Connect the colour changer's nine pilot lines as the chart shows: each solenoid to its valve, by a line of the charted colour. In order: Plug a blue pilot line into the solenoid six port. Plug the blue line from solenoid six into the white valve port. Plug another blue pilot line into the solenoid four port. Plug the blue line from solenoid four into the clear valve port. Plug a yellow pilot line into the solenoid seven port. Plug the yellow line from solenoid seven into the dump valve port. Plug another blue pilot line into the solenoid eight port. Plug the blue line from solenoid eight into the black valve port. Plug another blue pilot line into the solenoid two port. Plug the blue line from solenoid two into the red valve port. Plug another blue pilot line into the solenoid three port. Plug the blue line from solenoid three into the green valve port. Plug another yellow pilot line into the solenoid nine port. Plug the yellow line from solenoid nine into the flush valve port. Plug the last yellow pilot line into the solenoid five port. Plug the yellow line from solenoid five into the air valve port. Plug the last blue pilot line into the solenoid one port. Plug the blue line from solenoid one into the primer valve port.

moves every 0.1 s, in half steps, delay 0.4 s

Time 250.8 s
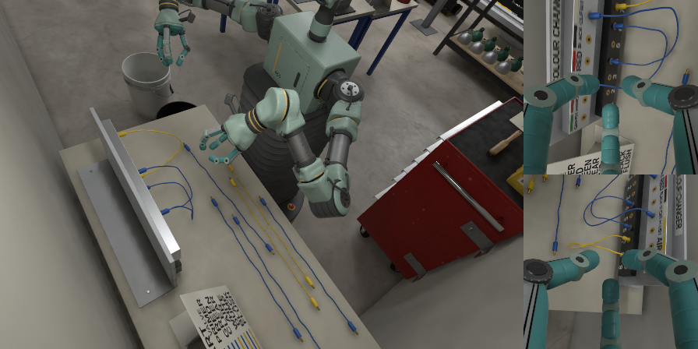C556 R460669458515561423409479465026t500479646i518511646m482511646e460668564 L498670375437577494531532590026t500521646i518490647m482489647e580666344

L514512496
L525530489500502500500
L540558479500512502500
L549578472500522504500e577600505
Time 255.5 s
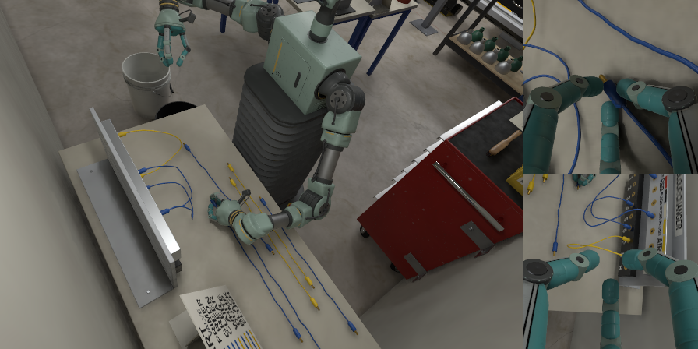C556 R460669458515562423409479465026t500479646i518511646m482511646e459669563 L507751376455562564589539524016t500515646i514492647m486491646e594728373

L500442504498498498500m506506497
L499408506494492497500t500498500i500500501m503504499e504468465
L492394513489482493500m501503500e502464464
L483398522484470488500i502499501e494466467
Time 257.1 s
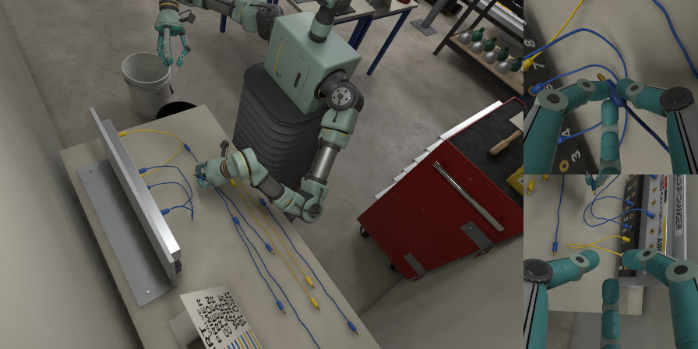C556 R460669458515562423409479465026t500479646i518511646m482511646e459669563 L491726390449583523573528563010t500514646i508496645m487492646e576715364

L438492552501448508500e418502557
L440492550499448512500e424510566
L439494548498448514500e429516573
L439498544498450518500
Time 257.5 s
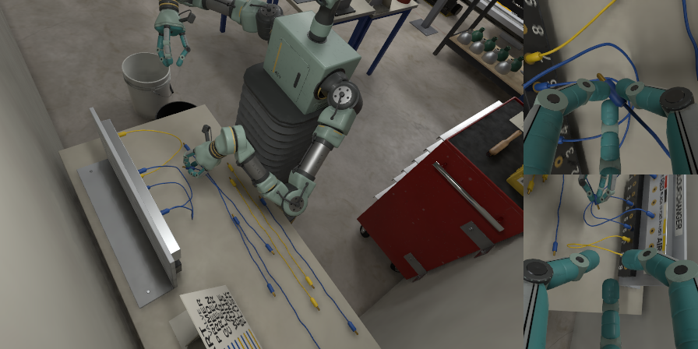C556 R460669458515562423409479465026t500479646i518511646m482511646e459669563 L482725397448585508556526578010t500514646i508496645m487492646e566713368

L436502538497452521500
L435508532495452523500
L434514520491454523500
L429524509489454524500t500495498i498500499m502505498e462524587
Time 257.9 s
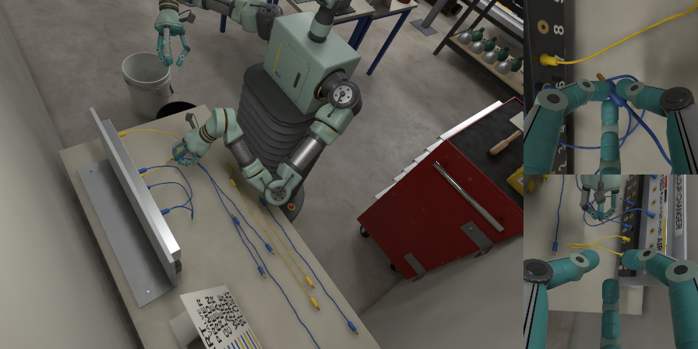C556 R460669458515562423409479465026t500479646i518511646m482511646e459669563 L472724404444583493531528591010t500514646i508496645m487492646e554714377

L424534491489460522500i498501499m503505498e470520580
L418542474490468517500t500494498i497501499m503506498e471504558
L423538463494478513500t500495498i497502499m506504497e471484524
L435528464
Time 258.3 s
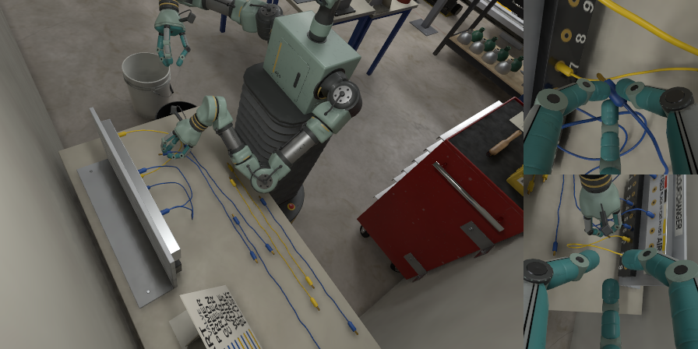C556 R460669458515562423409479465026t500479646i518511646m482511646e459669563 L461725409440576475502532595010t500514646i508496645m487492646e545717389

L456516469m507505497
hold
Lt500496498i499500500m505505497
Lt500497499i501499501m503504498
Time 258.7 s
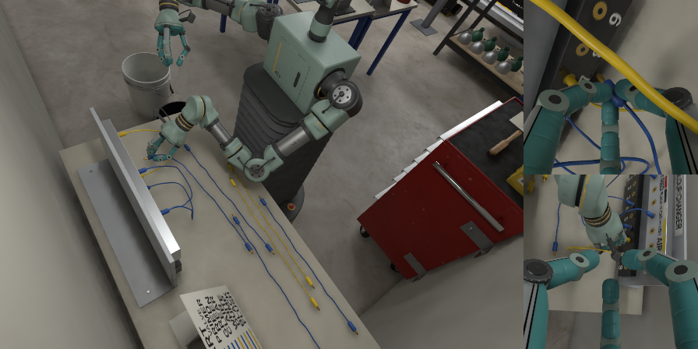C556 R460669458515562423409479465026t500479646i518511646m482511646e459668563 L448731407439568459480537591008t500513646i506496644m487492646e540719400

hold
hold
Lm502504498
hold
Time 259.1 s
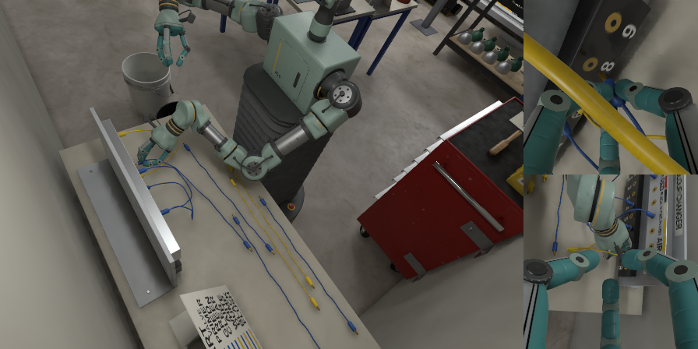C556 R460669458515562423409479465026t500479646i518511646m482511646e459668563 L442733403439567458478537590007t500513646i506497644m489491646e538716399

hold
L500496498500496498500
L496496497500494498500
L491496495501492496500
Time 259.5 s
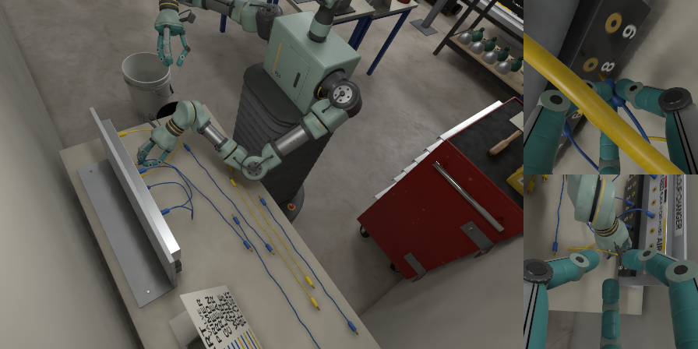C556 R460669458515562423409479465026t500479646i518511646m482511646e459668563 L442734403439567458478537590008t500514647i506496644m489491646e538716399

L491496495502492498500
hold
hold
hold
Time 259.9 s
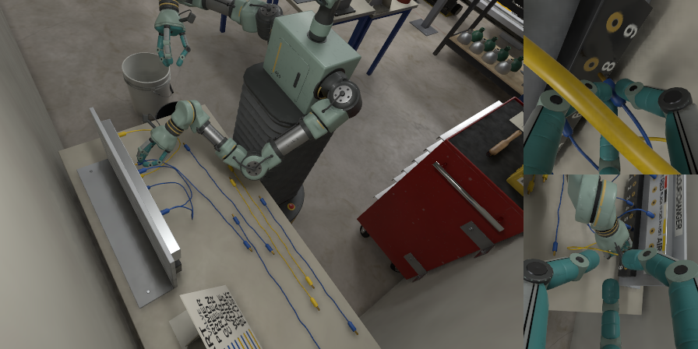C556 R460669458515562423409479465026t500479646i518511646m482511646e459668563 L441734403440567457477537590008t500514647i506496644m488491646e537716399

hold
hold
hold
L496496497
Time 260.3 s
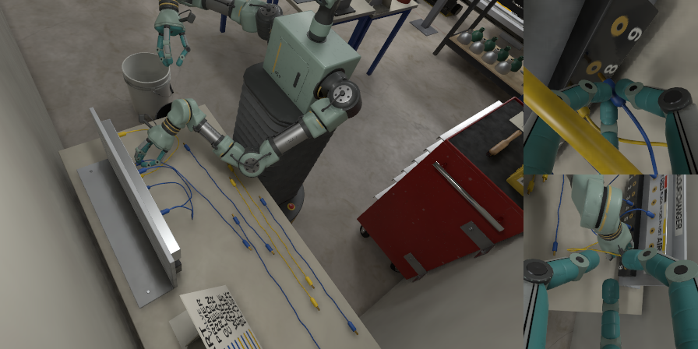C556 R460669458515562423409479465026t500479646i518511646m482511646e459668563 L440733402442568455474537589008t500514647i506496644m488491646e536714401

L489494495
L489494493
L493496495
L497500494
L499500494
hold
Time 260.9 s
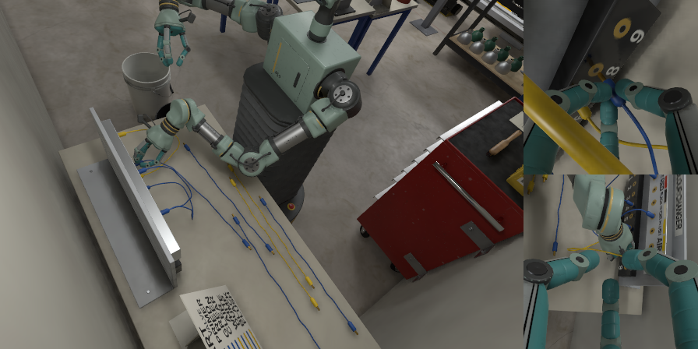C556 R460669458515562423409479465026t500479646i518511646m482511646e459668563 L439733401442568455474537589008t500514647i506496644m488491646e535714401

L500498496
hold
hold
hold
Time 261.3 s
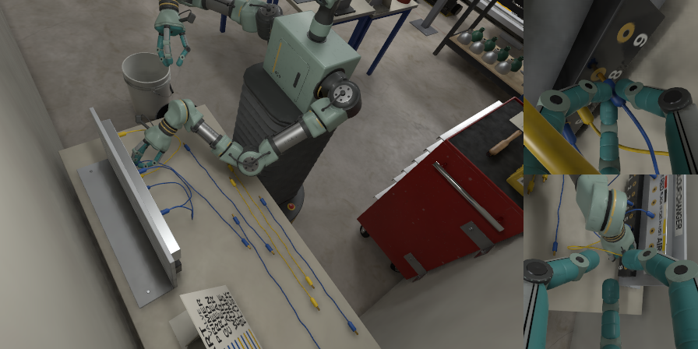C556 R460669458515562423409479465026t500479646i518511646m482511646e459668563 L438734401442568455474537589008t500514647i506496644m488491646e534713401

L502496498
L501494496
L499494494
L497494494
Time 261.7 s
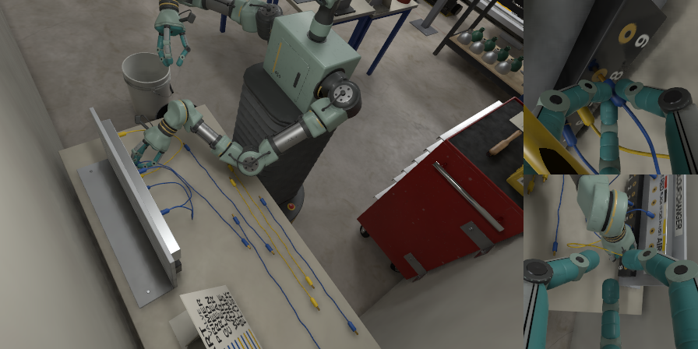C556 R460669458515562423409479465026t500479646i518511646m482511646e459668563 L437734400442568455474537589008t500514647i507496645m488491646e534713401

hold
hold
hold
Lt500497499m502502499
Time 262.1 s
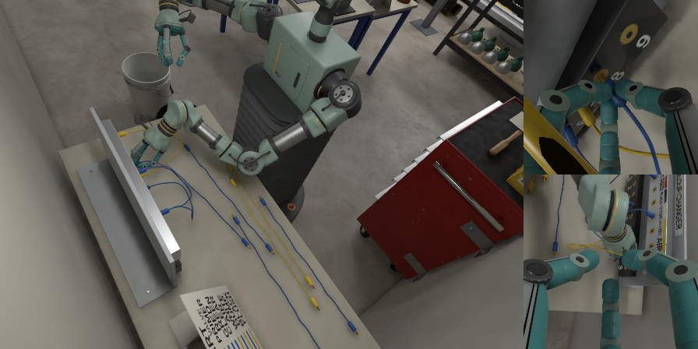C556 R460669458515562423409479465026t500479646i518511646m482511646e459668563 L437733400442568456474536590008t500514647i507496645m488491646e534712401

Lt500499500m501501500
Lt500501500i501500500m499500500
Lt500502500i502499500m498499500
Lt500504500i504498500m497498500
Lt500505500i505497501m496498500
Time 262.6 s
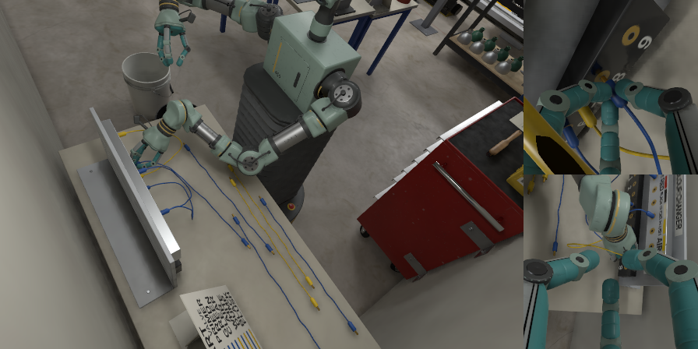C556 R460669458515562423409479465026t500479646i518511646m482511646e459669563 L437733400442569456474536590008t500514647i507496645m487492646e534712401

Lt500507500i510494501m494497500
Li509495502m496498500
Li508496501
Li504497501m499500500
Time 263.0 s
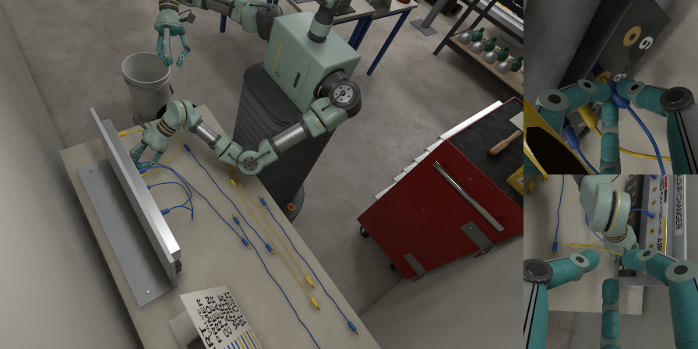C556 R460669458515562423409479465026t500479646i518511646m482511646e459669563 L436733399442568455474536589012t500516647i508495644m485491646e534712401

L504498500498500502500
L508504503493502511500i501499500
L515510506487504522500
L521516509484506532500e549550492
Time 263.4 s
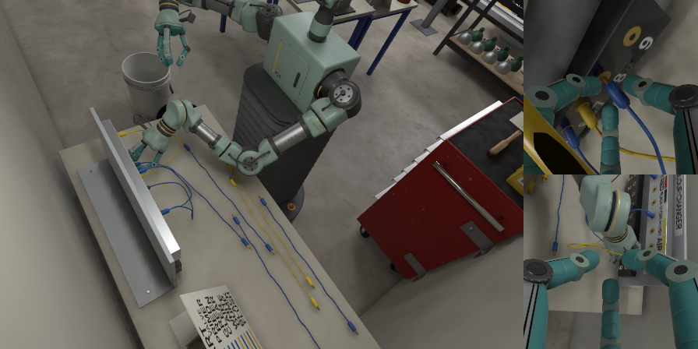C556 R460669458515562423409479465026t500479646i518511646m482511646e459668563 L436733400442568455474537589027t500522647i517490646m481488646e534712401

L523518509480506537500e558560499
L521518509481506539500e561562506
L519516510480506537500e558556509
L515512508487506528500e541538507
